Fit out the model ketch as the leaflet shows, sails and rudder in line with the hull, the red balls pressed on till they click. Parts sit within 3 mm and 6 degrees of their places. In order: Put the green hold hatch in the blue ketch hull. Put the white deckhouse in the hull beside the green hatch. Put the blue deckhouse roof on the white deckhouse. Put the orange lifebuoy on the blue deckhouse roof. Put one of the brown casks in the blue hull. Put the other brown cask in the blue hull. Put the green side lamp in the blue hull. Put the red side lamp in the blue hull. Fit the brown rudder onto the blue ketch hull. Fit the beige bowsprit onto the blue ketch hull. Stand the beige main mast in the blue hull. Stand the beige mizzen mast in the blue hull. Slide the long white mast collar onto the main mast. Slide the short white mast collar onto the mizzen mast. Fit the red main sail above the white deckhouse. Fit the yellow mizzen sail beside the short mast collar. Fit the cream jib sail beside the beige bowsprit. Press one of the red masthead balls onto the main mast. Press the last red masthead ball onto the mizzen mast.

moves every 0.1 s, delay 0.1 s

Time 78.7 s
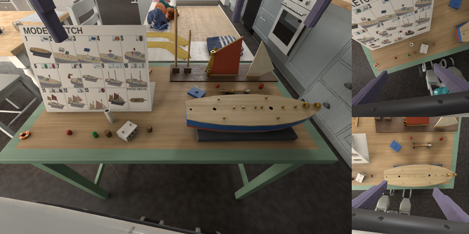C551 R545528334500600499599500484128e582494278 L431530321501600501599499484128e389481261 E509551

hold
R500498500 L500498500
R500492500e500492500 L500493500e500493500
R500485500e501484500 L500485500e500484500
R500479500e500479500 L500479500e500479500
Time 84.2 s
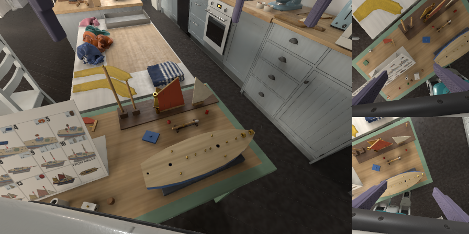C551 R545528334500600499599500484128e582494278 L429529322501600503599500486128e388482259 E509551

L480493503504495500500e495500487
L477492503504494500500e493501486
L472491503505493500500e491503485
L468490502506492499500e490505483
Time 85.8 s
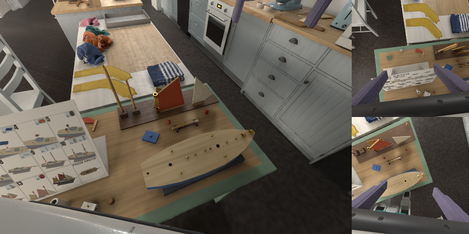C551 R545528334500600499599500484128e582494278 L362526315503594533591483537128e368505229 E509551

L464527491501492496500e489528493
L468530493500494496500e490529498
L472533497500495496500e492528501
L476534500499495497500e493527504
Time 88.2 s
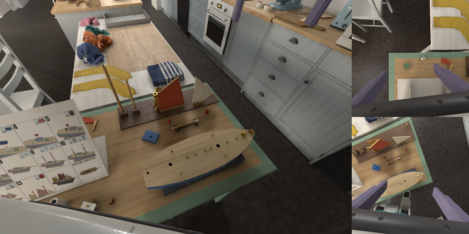C551 R545528334500600499599499484128e582495278 L330564332493597525588494547128e362533254 E509551

L495494502500500503500e501498504
L496495501500500503500e501499502
L498497500e501499502
L499498500e501499501
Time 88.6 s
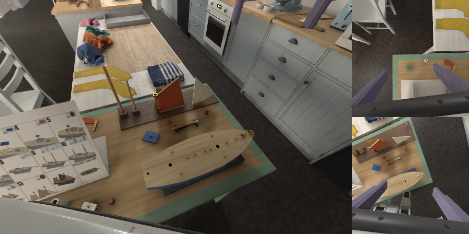C551 R545529334500600499599500484128e583495278 L328561333488596524588499547128e363532257 E509551

Le500499500
hold
hold
hold
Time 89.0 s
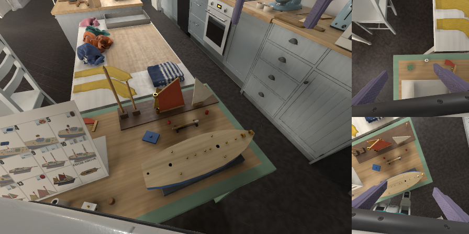C551 R545529334500600499599500484128e583495278 L328561333488596524588499547128e363532257 E509551

L499509499498499500493
L498520498496499499486
L499530497495500497500
L499537496494500496478
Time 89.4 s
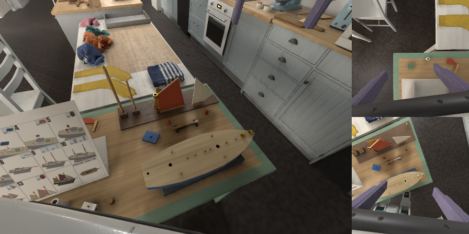C551 R545529334500600499599500484128e583495278 L327569332490598519588500548128e363533257 E509551

L499542495493500496500
L499543495492500496490
L499543495492500495500
L500543496493500495493
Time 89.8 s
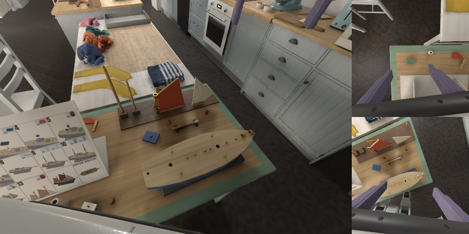C551 R545529334500600499599500484128e583495278 L327588330497600507588500548099e364535260 E509551

L500543496495500497500
L501542497496500499492
L500542498498500499500
L500542501500500500493
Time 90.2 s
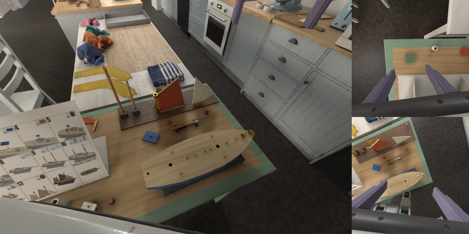C551 R545529334500600499599500484128e583495278 L327607328500600501588500548084e365537263 E509551

L499540501
L500535501500500500493
L499526500
L499516500
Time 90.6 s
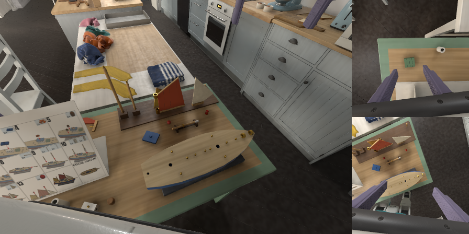C551 R545529334500600499599500484128e583495278 L327621329500600500588500548070e366540265 E509551

L499507499
L500502500
L500500500
hold
L500501500501500500496
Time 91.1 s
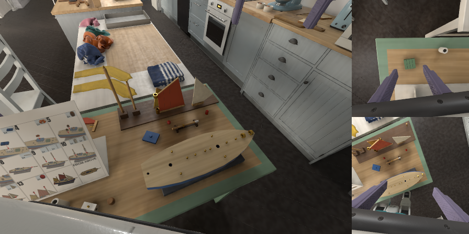C551 R545529334500600499599500484128e583495278 L327624329500600501588500548070e366541266 E509551

L500506500
L499513500500501500493
L499522500
L499529500500501500489e506507512
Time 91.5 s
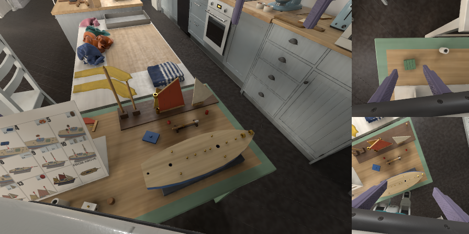C551 R545529334500600499599500484128e583495278 L326628329500600501588499547064e367543267 E509551

L499531500
L499528501500501500497
L500522500
L500514501
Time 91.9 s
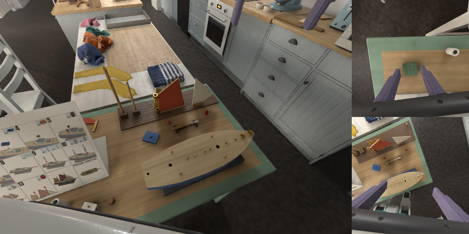C551 R545529334500600499599500484128e583495278 L326642329501600501589499546056e370549273 E509551

L500506500
hold
hold
hold
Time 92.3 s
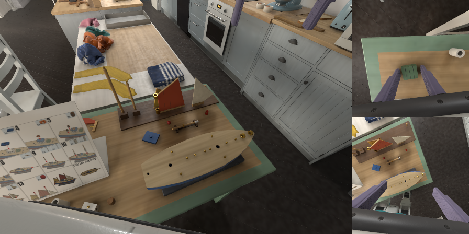C551 R545529334500600499599500484128e583495278 L326644329500600501589499546056e371550274 E509551

L500500500500500500495
hold
hold
L500500500500500500495
hold
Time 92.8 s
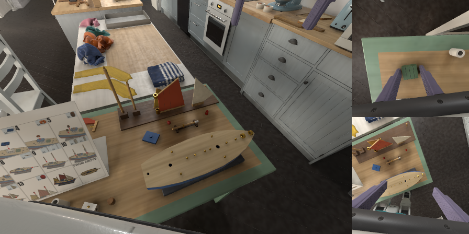C551 R545529334500600499599500484128e583495278 L326644329500600501589499546046e371550274 E509551

L500500500500500500495
hold
L500500500500500500495
hold
